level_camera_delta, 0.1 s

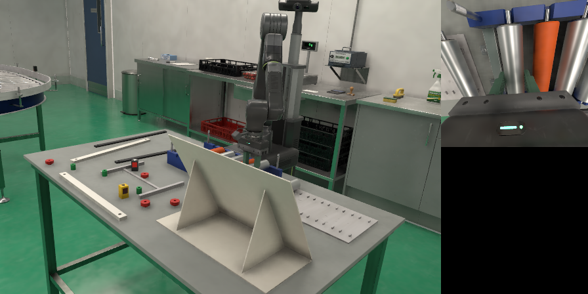R 143 505 1300, 1 100 0, -70 0 71, 39. Base. Camera 569, 2 31 95, 100 -6 0

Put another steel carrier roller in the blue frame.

R500509500500500500485 B500500500
